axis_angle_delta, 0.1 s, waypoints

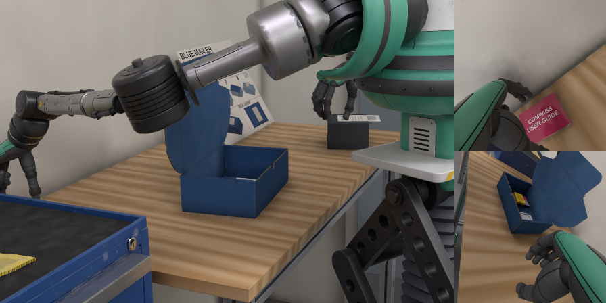R 461 -186 131, 2 10 -99, 9 99 10, 40, tips 15 20 125, 21 74 125, 4 74 125, -13 75 122, -27 77 109. L 557 576 59, -1 -1 -100, -89 -46 1, 88, tips 15 5 124, 23 -99 125, 6 -98 125, -10 -40 66, -22 -39 59. Base. Camera -738 900 484, 81 -52 -26, -54 -84 -3

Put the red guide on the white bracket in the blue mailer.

right position: -0.2 0.0 0.0; rotation: 0.20 -0.90 0.39 0.5; gripper: 4.0; thumb: 0.0 0.0 0.0; index: 0.0 0.0 0.0; middle: 0.0 0.0 -0.1; ring: 0.0 0.0 0.0; little: 0.0 0.0 0.0
left position: 0.1 -0.1 0.1; rotation: 0.63 -0.26 -0.73 0.8; gripper: 8.8; thumb: 0.0 0.0 0.0; index: 0.0 0.0 -0.1; middle: 0.0 0.0 0.0; ring: 0.0 0.0 0.0; little: 0.0 0.0 0.0
base: 0.0 0.0 0.0
